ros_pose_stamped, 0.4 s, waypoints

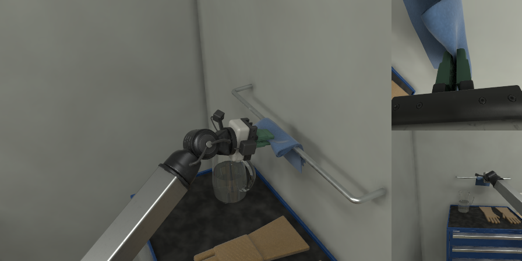R 967 -498 1305, 69 -68 -23, 16 -16 97, 5. Camera 179 -700 1873, 74 38 -55, 39 -91 -10
pose: {position: {x: 0.9672, y: -0.4983, z: 1.3047}, orientation: {x: 0.724, y: 0.301, z: 0.240, w: 0.572}}
gripper: {position: 0.0052}

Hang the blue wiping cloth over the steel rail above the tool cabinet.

pose: {position: {x: 0.9700, y: -0.5013, z: 1.2721}, orientation: {x: 0.709, y: 0.295, z: 0.247, w: 0.590}}
gripper: {position: 0.0048}
